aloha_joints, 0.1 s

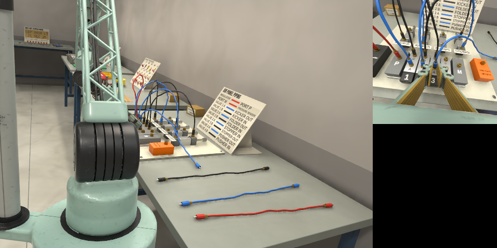R joints -24 39 115 -72 51 146, 781 58 89, 35 -65 -67, -88 -47 0, 13. Torso joints 19. Base. Camera -617 -176 534, 96 -1 -29, 3 -99 13
[-0.415, 0.689, 2.004, -1.253, 0.891, 2.555, 0.08, 0.019, 0.000, 0.000, 0.000]

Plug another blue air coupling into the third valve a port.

[-0.409, 0.697, 2.003, -1.253, 0.876, 2.555, 0.00, 0.019, 0.000, 0.000, 0.000]
